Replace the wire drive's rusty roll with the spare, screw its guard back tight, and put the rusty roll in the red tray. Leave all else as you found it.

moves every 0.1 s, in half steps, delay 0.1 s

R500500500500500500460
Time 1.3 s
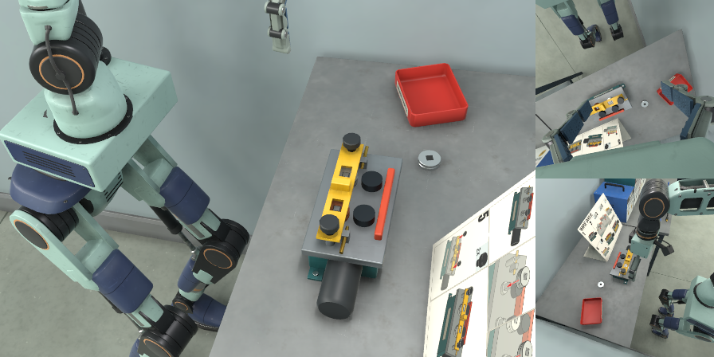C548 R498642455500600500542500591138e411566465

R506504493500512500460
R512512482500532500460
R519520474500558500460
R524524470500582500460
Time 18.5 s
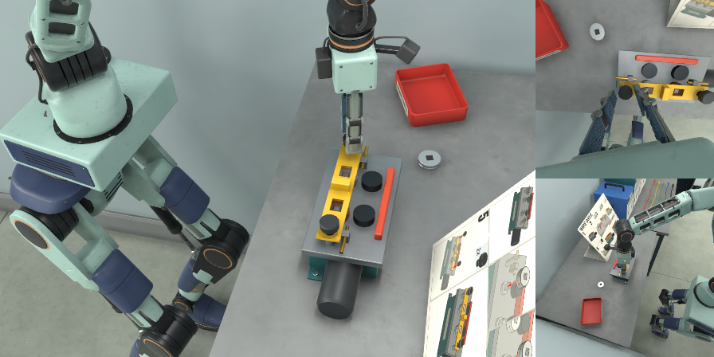C548 R515682435500600500499500400041e433585420

R501500502500596500500
R500500500500604500500
R499500498500606500500
R500500500500606500500
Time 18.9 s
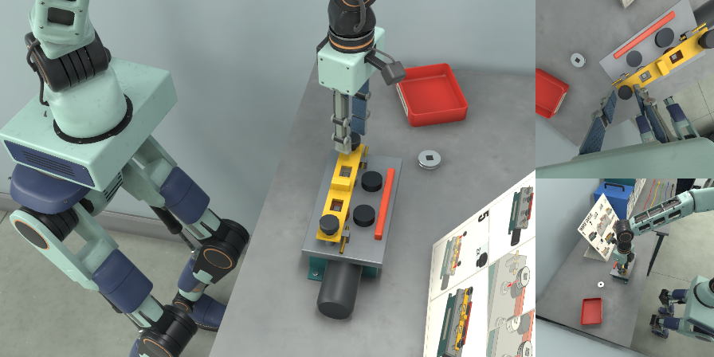C548 R515683435500600500429500429041e434581428

R500500500500608500500
R500500500500606500500
R499500498500606500500
R500500500500608500500
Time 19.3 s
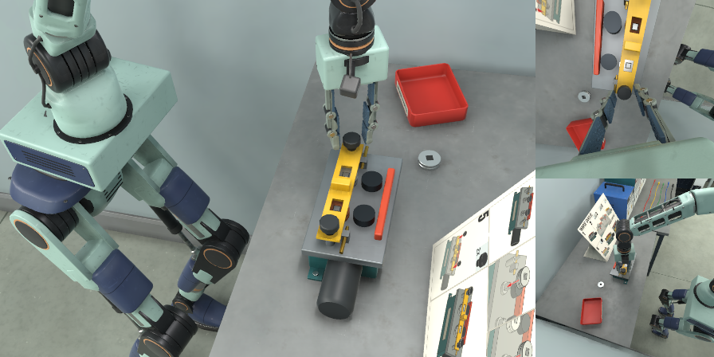C548 R515683435500600500400500504041e434579435

R500500500500608500500
R500500500498608501500
R500500500500606500500
R500500500500606500500
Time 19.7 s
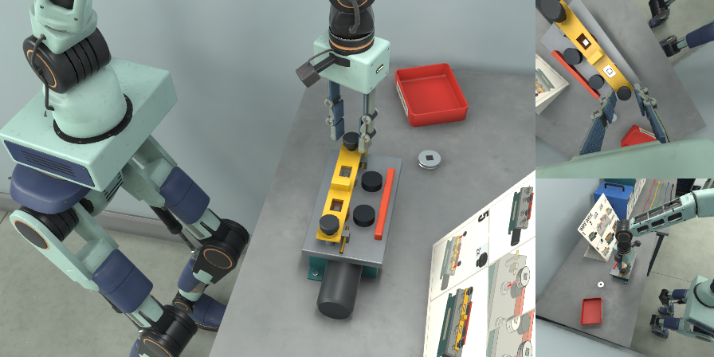C548 R515683435500600500435500576041e435577441

R500500500500608500500e503498516
R500500500500606500500
R500500500500608500500
R500500500500604500500
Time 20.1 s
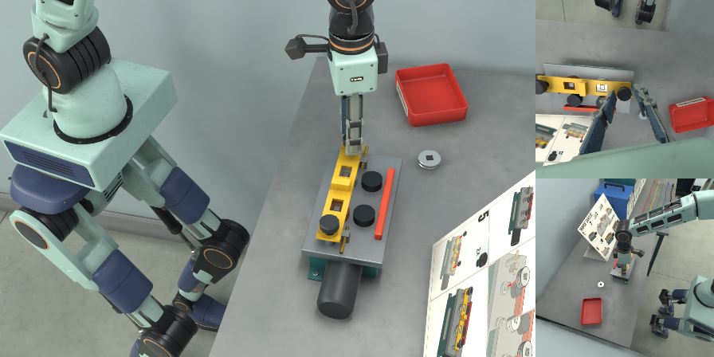C548 R515683435500600500501500600041e436577444

R500500500500606500500
R500500500500606500500
R500500500500606500500
R500500500500608500500
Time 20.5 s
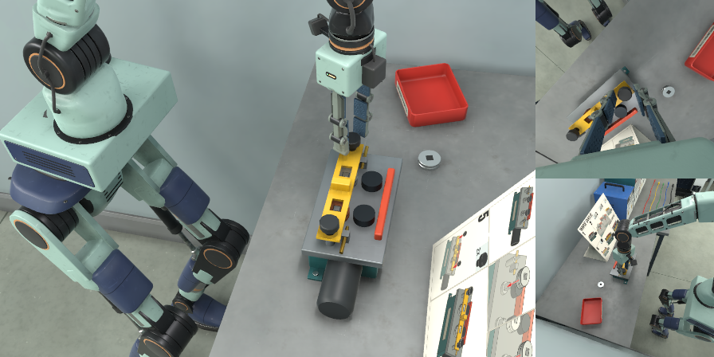C548 R515683435500600500580500560041e437576449

R500502500500606500500
R500502500500606500500
R500500500500606500500
R500500500500608500500
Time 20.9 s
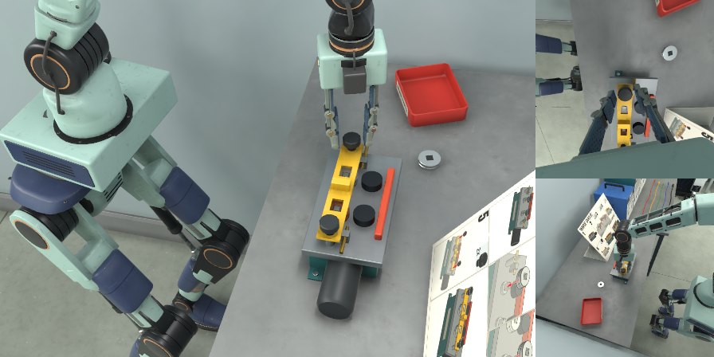C548 R515683435500600500599500483041e438576453

R500500500500610500500
R500502500500606500500
R500502500500606500500e502500510
R500500500500604500500
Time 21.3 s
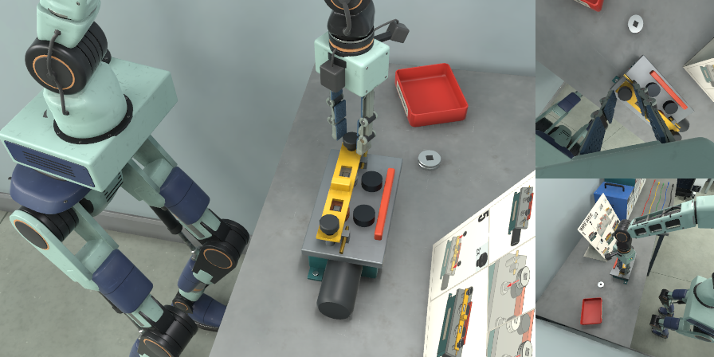C548 R516683435500600501554500416041e439576456

R499500498500606500500
R499500503500604500500
R500500500500582500500
R500500500498542501500
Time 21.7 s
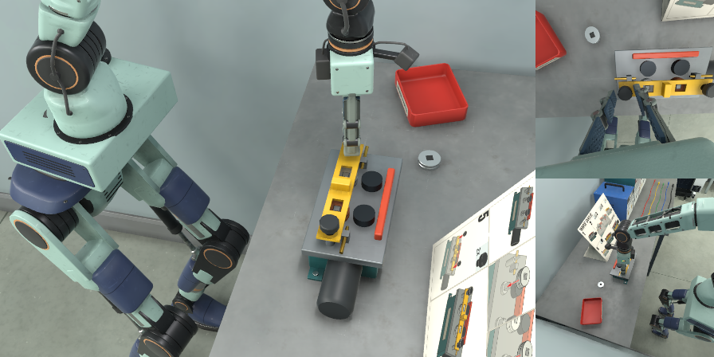C548 R515683435500600500483501401041e440576459

R500500500
hold
R499500498500498500460
hold
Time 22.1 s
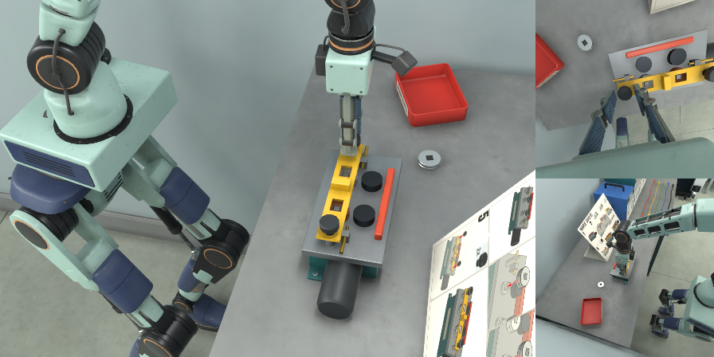C548 R515683435500600500479500402039e440576460

hold
hold
hold
hold
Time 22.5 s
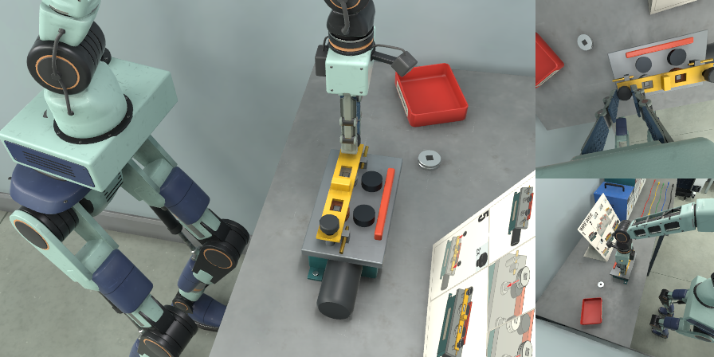C548 R515683435500600500479500402029e440576460

hold
hold
R500500500500456500500
R500500500500410500500
R501500502500394500500
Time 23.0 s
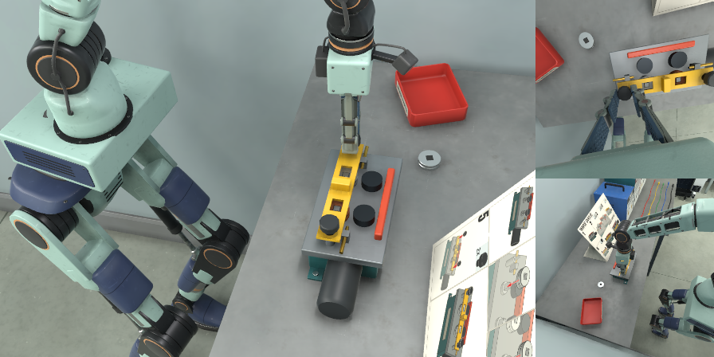C548 R515683435500600500502500400028e440576458

R501500502500392500500
R501500502500394500500
R501498502501392502500
R499498503501394502500
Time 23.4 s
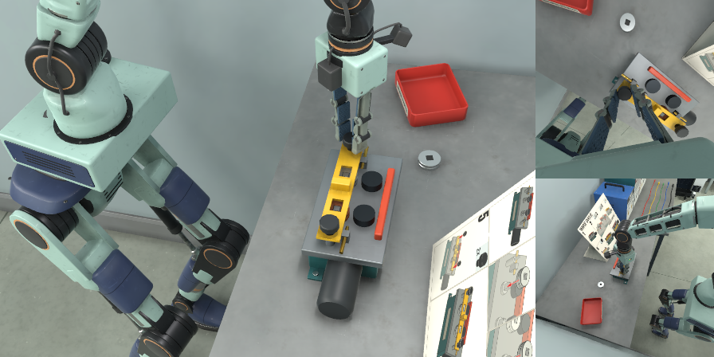C548 R515683434500600500574500433028e439576455

R499498503500392500500
R499498503501392502500
R499498503501394502500
R499498503501394502500
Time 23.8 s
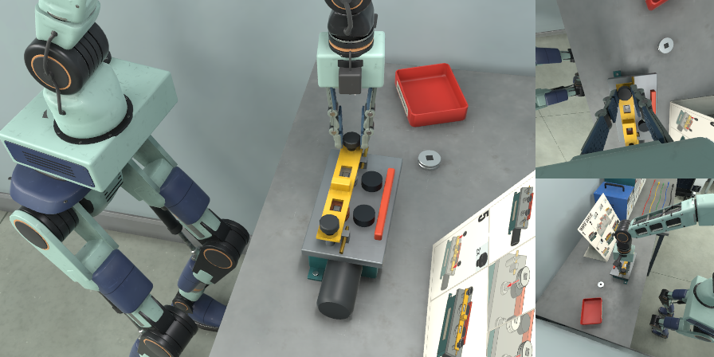C548 R516683434500600500600500509028e438576451

R499498503501394502500
R497496503499392503500
R497496503499392503500
R497496503499390503500
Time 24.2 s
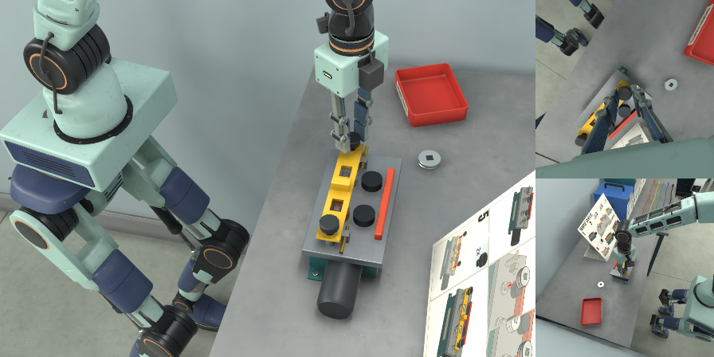C548 R516683434501600500561499579028e437576448

R497496503498394501500
R497496503498392501500
R496496502498394501500
R496496502498394501500
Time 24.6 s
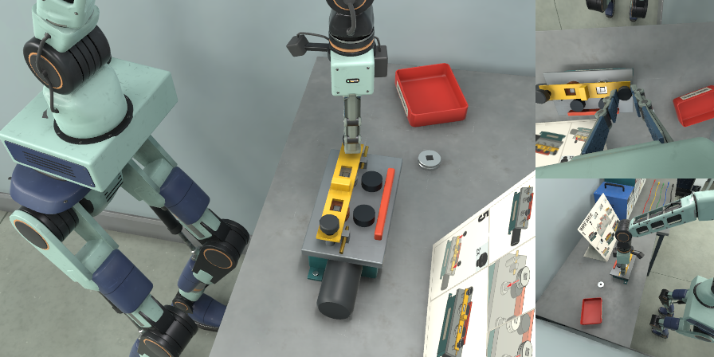C548 R516683434501600501484499599028e436576444

R496496502498392501500
R496494502498392501500
R498494501498394501500
R498494501497394499500
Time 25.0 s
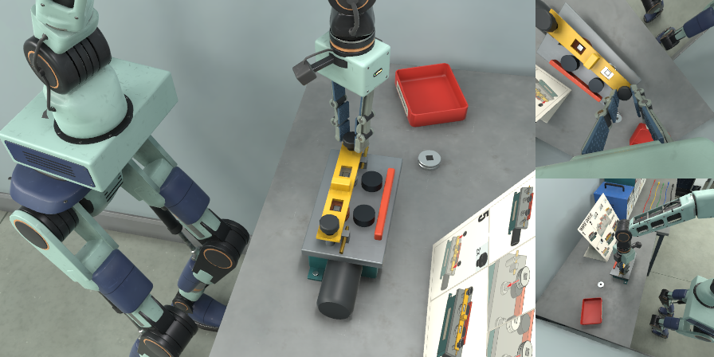C548 R516683435500600501417499555028e435578440

R498494501499394498500
R498494501500392500500
R498494501500392500500e493508470
R498494501499394498500
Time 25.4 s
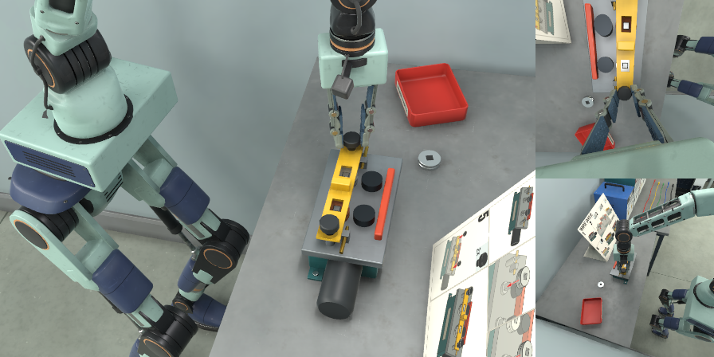C548 R515683435500600500403500476028e434579434

R498494501500396500500
R501494502500392500500
R501492502502392499500
R501492502502394499500
